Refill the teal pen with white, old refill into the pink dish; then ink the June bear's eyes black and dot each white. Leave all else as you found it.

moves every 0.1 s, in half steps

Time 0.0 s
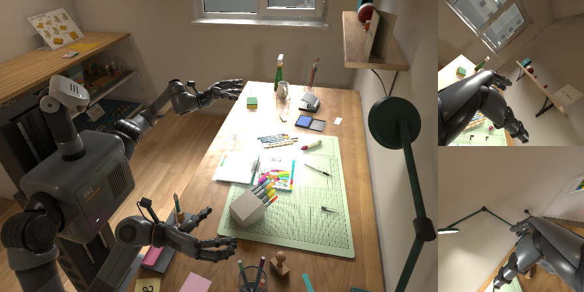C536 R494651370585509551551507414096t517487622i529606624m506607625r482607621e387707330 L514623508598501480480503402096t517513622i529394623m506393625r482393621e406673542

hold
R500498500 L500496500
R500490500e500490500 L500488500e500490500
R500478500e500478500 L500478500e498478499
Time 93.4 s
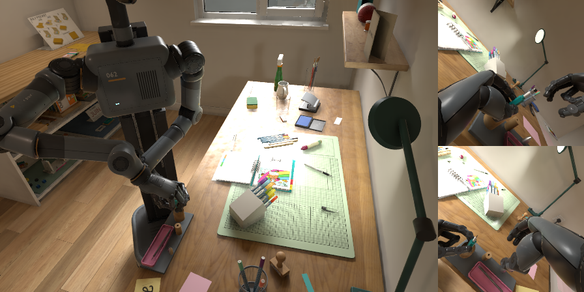C536 R452675410499600500599501489040t517519624i526575624m506575625r487540566e342603420 L454694432520500402402500480007t517466623i525442624m506442624r486457556e461665544

R498520454500440500500
R497524456500440500500
R495534462500444500500
R494548468501464498500
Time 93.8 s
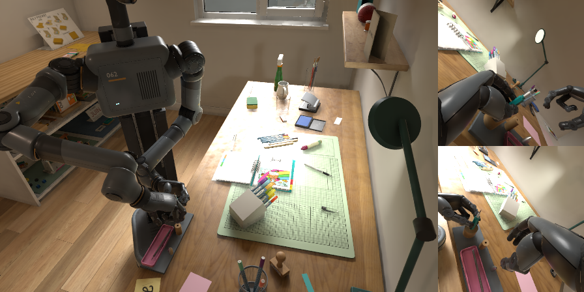C536 R452680400499600500595501533040t517519624i526575624m506575625r487540566e351602418 L454694432520500402402500480007t517466623i525442624m506442624r486457556e461665544

R492564471501482498500
R492576474
R494570480
R496542488
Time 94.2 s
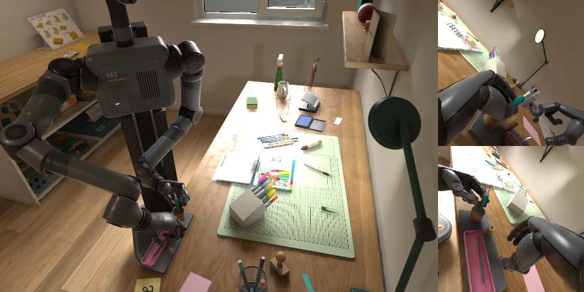C536 R451693395500600501592499540040t517519624i526575624m506575625r487540566e357613419 L454694432520500402402500480007t517466623i525442624m506442624r486457556e461665544

hold
hold
hold
hold
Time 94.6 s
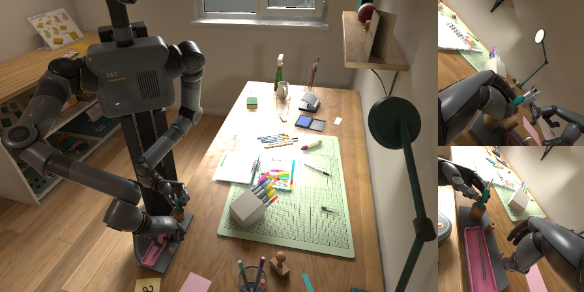C536 R450697394500600500592500540040t517519624i526575624m506575625r487540566e357613419 L454694432520500402402500480007t517466623i525442624m506442624r486457556e461665544

hold
hold
hold
R499514502t500506500i500496500m500495500
R500528500
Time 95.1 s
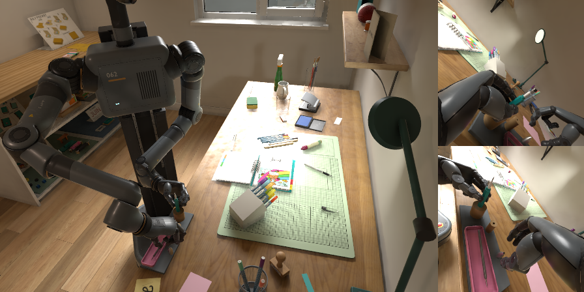C536 R450699394500600500592500540035t517521624i526573624m506573625r487540566e358614419 L454694432520500402402500480007t517466623i525442624m506442624r486457556e461665544

R500532500i500496500m500495500e512512503
R500528500t500501500i500500501m500499500
R502524501t500502499i500499500m500499499r500500499
R500520500t500500499i500500501m500499500r500500501
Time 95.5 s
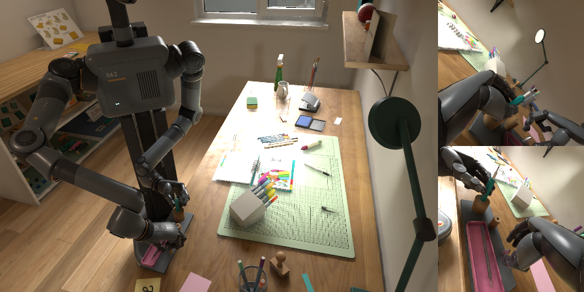C536 R451705394500600500592500540029t517525623i526571625m506570624r487540566e360617420 L454694432520500402402500480007t517466623i525442624m506442624r486457556e461665544

R500516500t499500500i500498500r500500501
R500514500t500499501
R500508500
hold
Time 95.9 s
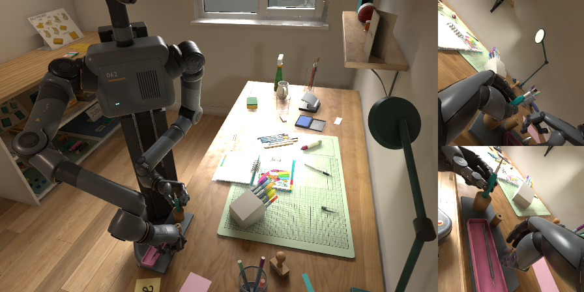C536 R451707394500600500592500540029t517524624i526570625m506569625r487540567e361619421 L454694432520500402402500480007t517466623i525442624m506442624r486457556e461665544

hold
Rt500504500i500496500m500497500
Rt500506500i499494500m500495500
Rt500506500i499494500m500495500
Rt500506500i499494500m500495500
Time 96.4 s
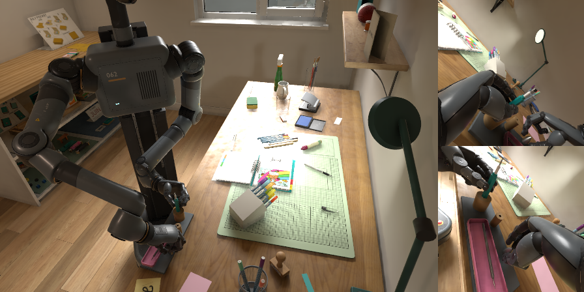C536 R451707394500600500592500540017t517530624i525564625m506564625r487540567e361619421 L454694432520500402402500480007t517466623i525442624m506442624r486457556e461665544

Rt500505500i499494500m500495500
Rt500505500i499494500m500495500
Rt500506500i499493500m500495500
Rt500501500m500494500
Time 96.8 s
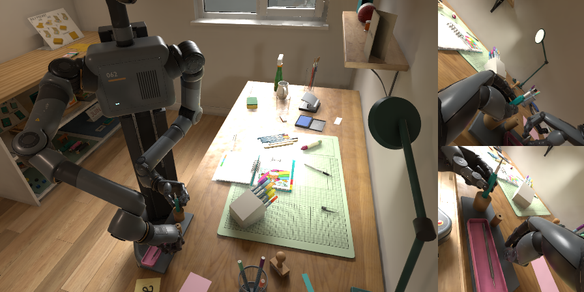C536 R451707394500600500592500540008t517534625i524558626m506558625r487540567e361619421 L454694432520500402402500480007t517466623i525442624m506442624r486457556e461665544

Rt500505498i500496498m500498499r500500499
Rt501514495i500494497m500496497r500500497
Rt502522492i499492496m500494496
Rt503522492i499490496m500492496r500500497
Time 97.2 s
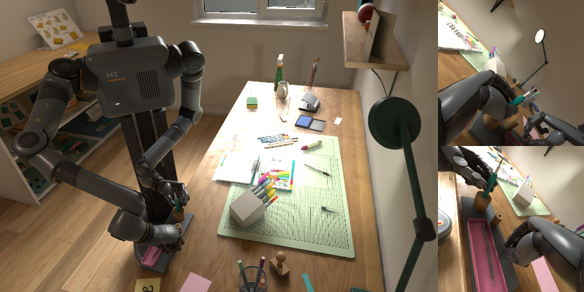C536 R451707394500600500592500540005t516535624i524557625m506558624r487540565e361619421 L454694432520500402402500480007t517466623i525442624m506442624r486457556e461665544

Rr500500497
R500496500t503520493r500500497
R500482500r500500497
R499462502m500491496r500500497
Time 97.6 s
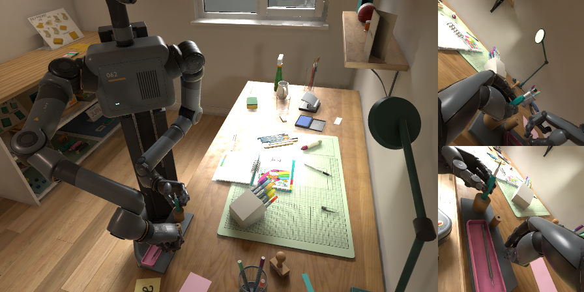C536 R451705394500600500592500540005t516536623i524557625m506558624r487541561e360618421 L454694432520500402402500480007t517466623i525442624m506442624r486457556e461665544

R501436505
R504414512r500501497e476446485
R504400524
R503394537500494500500
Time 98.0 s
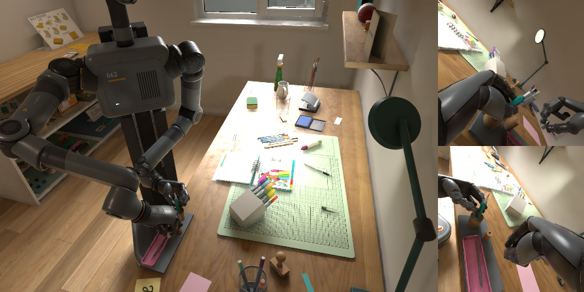C536 R451685398500600500592500540005t516536623i524557625m506558624r487541557e355608418 L454694432520500402402500480007t517466623i525442624m506442624r486457556e461665544

R501406559500478500500t504519493i499489496r500501499
R501422578502462501500e490464496
R504446589502458501500e505476496
R509466592502458501500e512484496
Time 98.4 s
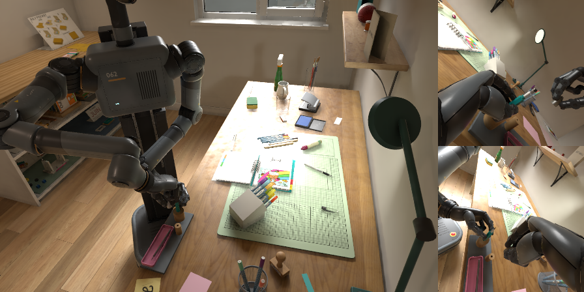C536 R452670415501600499578500562005t517536624i524557625m506557624r486542557e351599417 L454694432520500402402500480007t517466623i525442624m506442624r486457556e461665544

R510488591502460501500
R510500579502466501500
R510506557502476501500
R506510536500486500500
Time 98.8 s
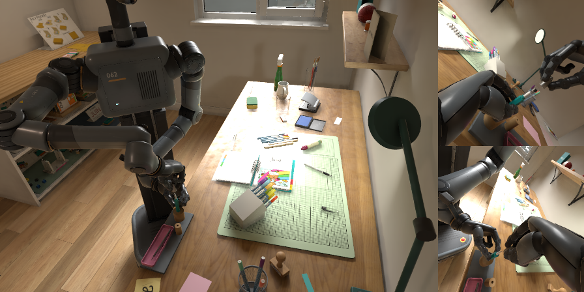C536 R454670430500600500562500578005t517536624i524557625m506557624r486542557e356600417 L454694432520500402402500480007t517466623i525442624m506442624r486457556e461665544

R503508518500494500500
hold
hold
hold
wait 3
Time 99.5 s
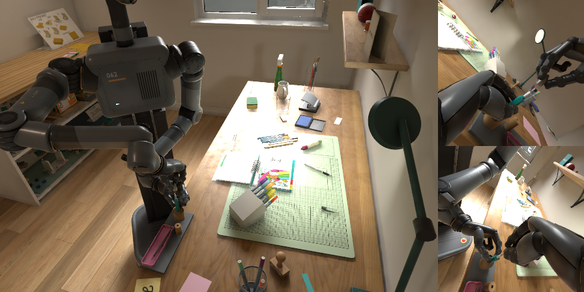C536 R454671431500600500561500579005t517536624i524557625m506557624r486542557e356601417 L454694432520500402402500480007t517466623i525442624m506442624r486457556e461665544

R497502498504500498500
R495504497508500495500
R493506496509500494500
R493508496507500493500
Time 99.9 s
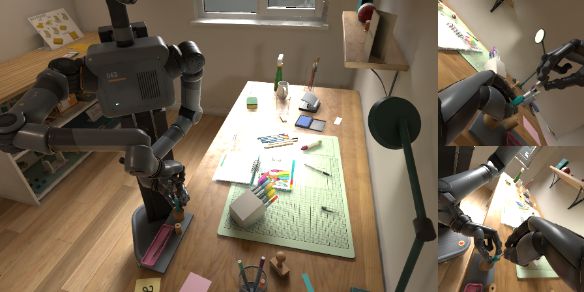C536 R453671431503600504561495579005t517536624i524557625m506557624r486542557e355603417 L454694432520500402402500480007t517466623i525442624m506442624r486457556e461665544

R497512498
R498516499
R500518500
R500520500
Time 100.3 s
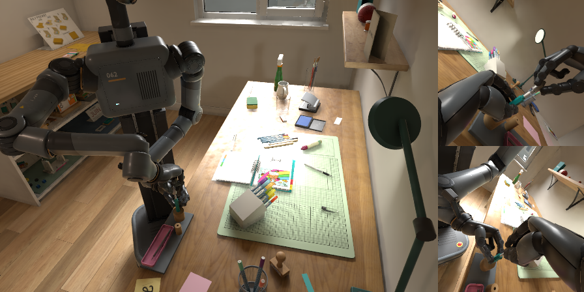C536 R453675430505600506561492579005t517536624i524557625m506557624r486542557e354605418 L454694432520500402402500480007t517466623i525442624m506442624r486457556e461665544

R500518500
R500516500
R500512500
R500510500
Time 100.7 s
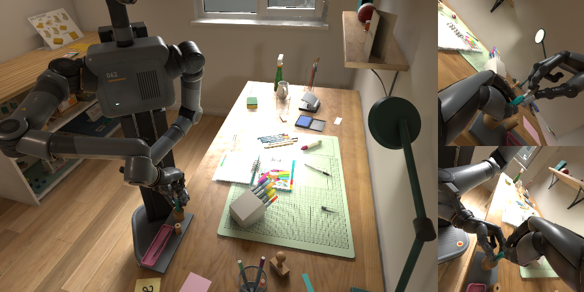C536 R453678430505600506561492579005t517536624i524557625m506557624r486542557e354607418 L454694432520500402402500480007t517466623i525442624m506442624r486457556e461665544

R500506500
hold
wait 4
R499502502
R499504502
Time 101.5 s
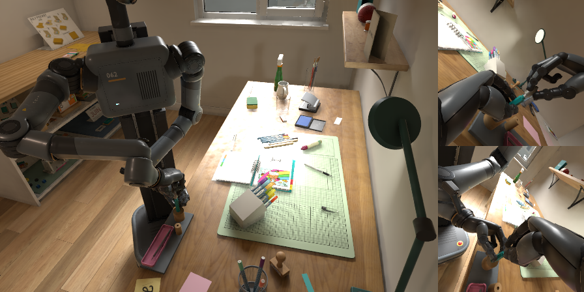C536 R453679430505600506561492579005t517536624i524557625m506557624r486542557e355608418 L454694432520500402402500480007t517466623i525442624m506442624r486457556e461665544

R499506502
R500504500e505498499
R500504500e505498499
R500504500e503498499
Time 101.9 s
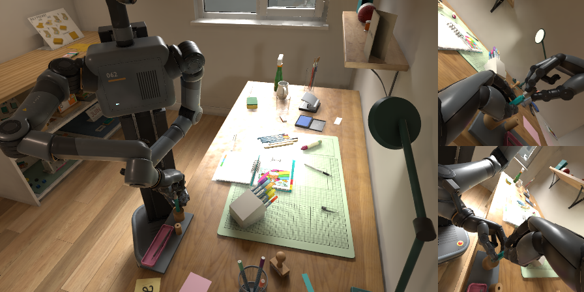C536 R453680430505600506561492579005t517536624i524557625m506557624r486542557e355608418 L454694432520500402402500480007t517466623i525442624m506442624r486457556e461665544

R498504499
R498504499
R500504500
R500504500
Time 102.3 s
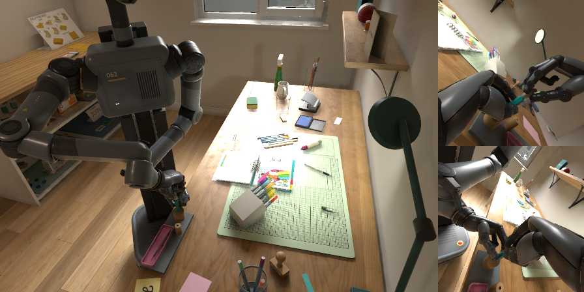C536 R453681430505600506561492579005t517536624i524557625m506557624r486542557e355608418 L454694432520500402402500480007t517466623i525442624m506442624r486457556e461665544

R500504500
hold
hold
hold
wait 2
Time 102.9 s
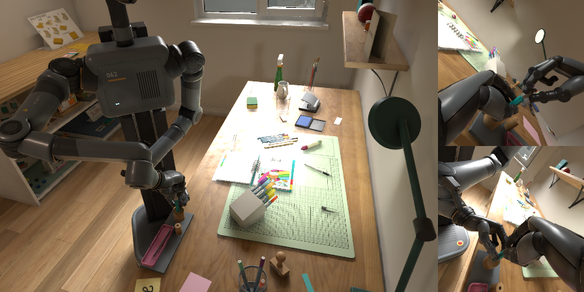C536 R453682430505600506561492579005t517536624i524557625m506557624r486542557e355608418 L454694432520500402402500480007t517466623i525442624m506442624r486457556e461665544

R500504500502468501500 Lt502487496i500504499m500509496
R501504498499434502500 L499498502t501500500i500501500m500501500
R504504498499420502500 L497500512t500501500i500499500m500499500
R504504498499420502500t500519493m500493497r500501500e588500502 L496500526t500501500i500498500m500499500
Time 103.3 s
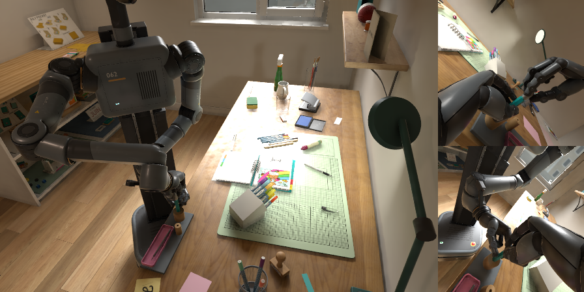C536 R453682430502600507520492598004t519536624i524558625m506556624r486542557e366610418 L454694434520500402402500480010t517467624i525441624m506441624r486457556e461665544

R502504497500420500500 L493498538t500501499m500498499
R501504498499420502500 L490496543t500505500i500495500m500495500r500501502
R501504498499420502500t497518493i499486494m500495497 L487496555t500510500i501489500m500489500r500501505
R501504498499424502500e576492518 L487494567t500513500i501486500m500487500r500501505
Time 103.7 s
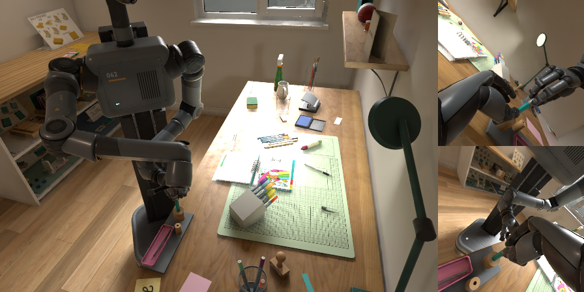C536 R454682430498600508469492595003t522538623i525559625m506555623r486543557e384610420 L452693443520500402402500480020t517472624i525435624m506435624r487458559e462663552

R500502500499452502500t493517493i499485494m500497498 L486492573i501490500m500490500r500501505
R498502499499482502500 L485490571t500505500r500501505
L488494542r500501504
Lr500501503
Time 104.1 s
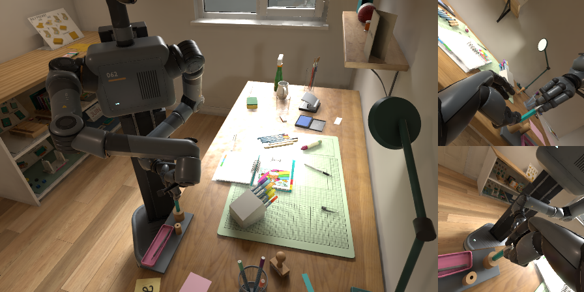C536 R454682430496600507450492586003t518537623i525560625m506554622r486543557e390609422 L449691457520500402402500480040t517481624i526425624m506426624r487459565e463659561

hold
Ri499483494m500498500
L500500500
hold
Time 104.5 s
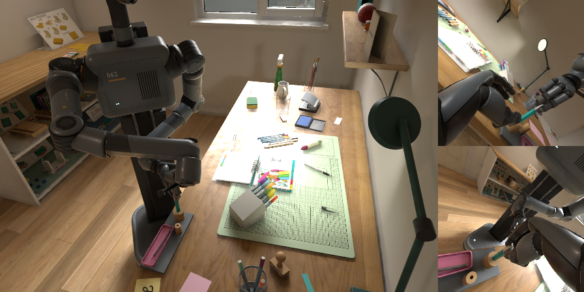C536 R454682430496600507450492587003t518537623i525560626m506554623r486543557e390609422 L449691456520500402402500480040t517482624i526425624m506425624r487460566e463659561

R496502500500524500500
R494502499500570500500
R493502500500604500500e397504477
R493502500501616498500i499485495
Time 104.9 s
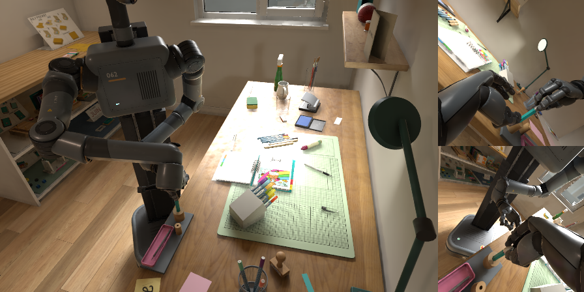C536 R454682430500600507504493600004t514537623i525559625m506556624r486543557e378610419 L449692456520500402402500480040t517482624i526425624m506425624r487460566e463659561

R493502503501618498500
R495502504501618498500t504517494i499486495m500495498e378486500
R496502502501606498500
R498502503501582498500e435460503
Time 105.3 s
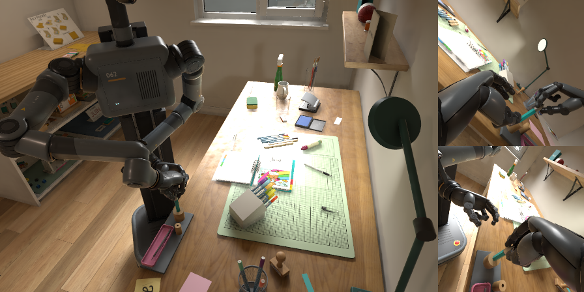C536 R453682430505600505570493572004t512537623i524558625m506557624r486543557e353607418 L449691456520500402402500480040t517482624i526425624m506425624r487460566e463659561

R501502503501566498500t507518494
R501502503501562498500
R500502504501560498500
R500502507501558498500e455552524
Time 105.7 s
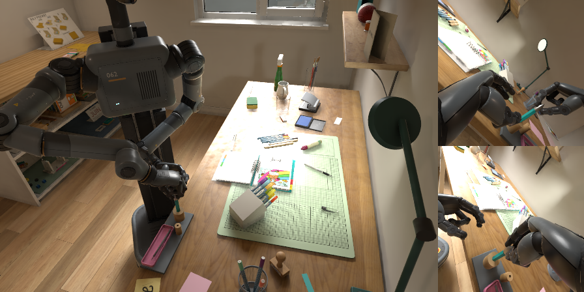C536 R453682430506600502595494532004t513536623i524558625m506556624r486543557e345602419 L449691456520500402402500480040t517482624i526425624m506425624r487460566e463659561

R500502507501558498500t507519493i499486494
R500502504499560497500
R502504504499576497500
R505502503501596498500t508519493m500496498
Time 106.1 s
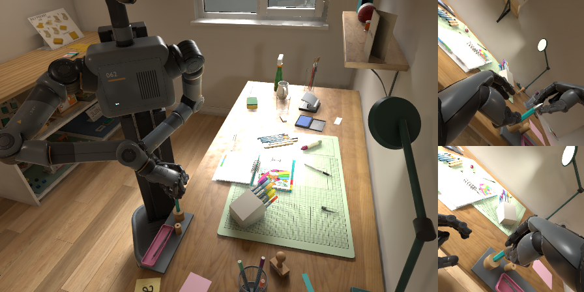C536 R454682431507600499597493476004t514537623i525559625m506556624r486543557e338622428 L449691456520500402402500480040t517482624i526425624m506425624r487460566e463659561

R503502502500610500500e530622563
R504502500498616499500
R505502499498618499500e592598556
R507502500498618499500t505518494i499484494m500498500
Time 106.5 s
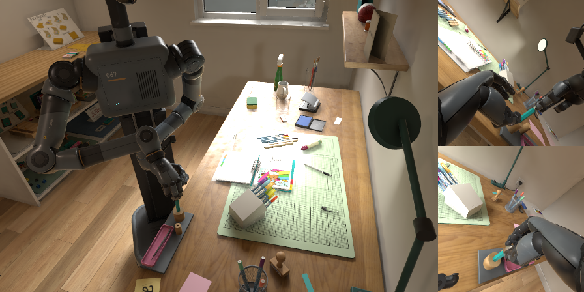C536 R454682431504600494545493411004t517537623i525560625m506555623r486543557e349645441 L449691456520500402402500480040t517482624i526425624m506425624r487460566e463659561

R504502500497588501500
R503502502499542502500t503518494i499482493
R500502500
hold
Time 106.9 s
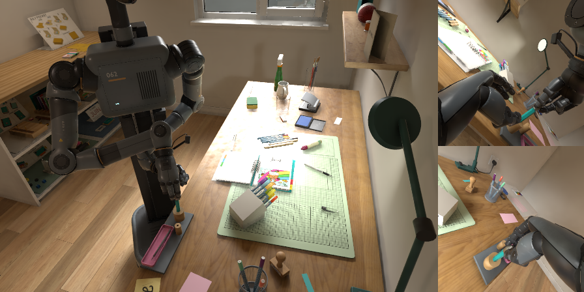C536 R455682431502600493518493402004t517537623i525560625m506555624r486543557e361653447 L449691456520500402402500480040t517482624i526425624m506425624r487460566e463659561

Ri499484494
hold
hold
Ri499483493
hold
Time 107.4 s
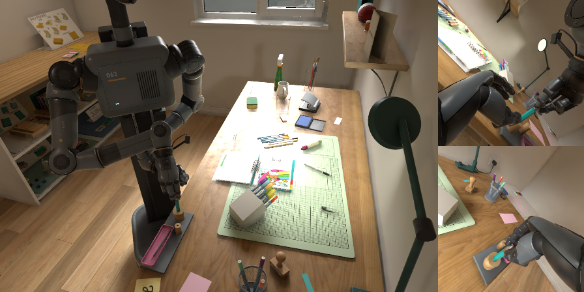C536 R455682431501600493518492402004t517537623i525560625m506555624r486543557e361653447 L449691456520500402402500480040t517482624i526425624m506425624r487460566e463659561

hold
Rt502513496i499488496m500499500
Rt501504499i500497499
Rt500499500i500501500m500501500
Rt500499500i500501500m500502500
Rt500498500i500501500m500503500
Rt500498500i500502500m500503500
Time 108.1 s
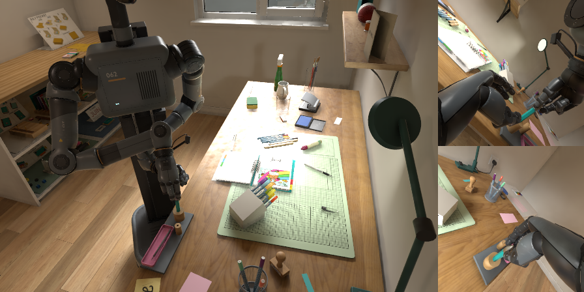C536 R455682431501600493518492402009t517534624i525562626m506557624r486543557e361653447 L449691456520500402402500480040t517482624i526425624m506425624r487460566e463659561

Rt500494499i501505499m500507500r500499502
Rt500491500i501507499m500510501r500498505
Rt500493500i500505499r500497507
Rr500498506
